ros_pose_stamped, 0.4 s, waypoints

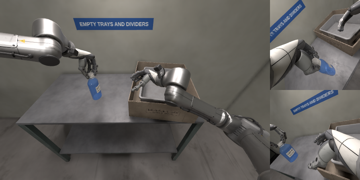R 591 5 259, 2 83 -56, 100 -3 0, 81, tips 11 3 134, 25 99 135, 6 100 135, -11 100 131. L 615 221 300, -1 0 -100, -91 41 1, 25, tips 15 -27 134, 27 -64 135, 6 -72 136, -11 -62 131. Camera 139 0 603, 75 -1 -66, -1 -100 0
right_pose: {position: {x: 0.5909, y: 0.0045, z: 0.2587}, orientation: {x: -0.634, y: -0.617, z: -0.332, w: 0.327}}
right_gripper: {position: 0.0807}
right_thumb: {thumb_x: 0.0107, thumb_y: 0.0025, thumb_z: 0.1340}
right_index: {index_x: 0.0250, index_y: 0.0993, index_z: 0.1354}
right_middle: {middle_x: 0.0063, middle_y: 0.0995, middle_z: 0.1352}
right_ring: {ring_x: -0.0114, ring_y: 0.0999, ring_z: 0.1313}
left_pose: {position: {x: 0.6154, y: 0.2213, z: 0.3000}, orientation: {x: 0.545, y: -0.838, z: -0.004, w: 0.006}}
left_gripper: {position: 0.0249}
left_thumb: {thumb_x: 0.0147, thumb_y: -0.0269, thumb_z: 0.1335}
left_index: {index_x: 0.0271, index_y: -0.0642, index_z: 0.1348}
left_middle: {middle_x: 0.0060, middle_y: -0.0718, middle_z: 0.1357}
left_ring: {ring_x: -0.0113, ring_y: -0.0616, ring_z: 0.1313}

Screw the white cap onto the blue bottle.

right_pose: {position: {x: 0.5907, y: 0.0160, z: 0.2572}, orientation: {x: -0.634, y: -0.617, z: -0.333, w: 0.327}}
right_thumb: {thumb_x: 0.0112, thumb_y: 0.0025, thumb_z: 0.1341}
right_index: {index_x: 0.0249, index_y: 0.0995, index_z: 0.1354}
right_middle: {middle_x: 0.0063, middle_y: 0.0997, middle_z: 0.1352}
right_ring: {ring_x: -0.0113, ring_y: 0.1001, ring_z: 0.1313}
left_pose: {position: {x: 0.6055, y: 0.1797, z: 0.3230}, orientation: {x: 0.754, y: -0.657, z: -0.003, w: 0.003}}
left_gripper: {position: 0.0102}
left_thumb: {thumb_x: 0.0187, thumb_y: -0.0629, thumb_z: 0.1195}
left_index: {index_x: 0.0222, index_y: -0.0446, index_z: 0.1260}
left_middle: {middle_x: 0.0060, middle_y: -0.0558, middle_z: 0.1287}
left_ring: {ring_x: -0.0114, ring_y: -0.0592, ring_z: 0.1298}
